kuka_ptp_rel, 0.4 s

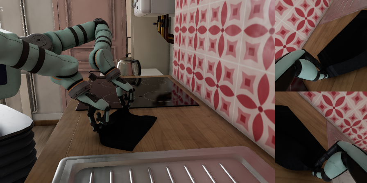R joints 116 9 -99 80 -131 66 -109, 482 186 38, 3 1 -100, 93 35 4, 1, tips 10 20 104, 16 30 100, 5 38 53. L joints 57 107 -64 138 66 -69 108, 410 376 38, 3 1 -100, -93 -35 -3, 0, tips 12 -33 105, 14 -46 106, 5 -36 55. Torso joints 235. Camera 955 -233 323, -60 75 -27, 78 62 0

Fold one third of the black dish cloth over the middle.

R: PTP_REL {A1 0.46, A2 1.69, A3 0.05, A4 0.71, A5 -0.04, A6 -0.49, A7 -0.44}
R: GRIP(0.0)
L: PTP_REL {A1 0.95, A2 0.47, A3 0.95, A4 -0.33, A5 1.05, A6 0.07, A7 -1.52}
L: SET_middle({middle_x 0.0, middle_y -1.0, middle_z -2.1})
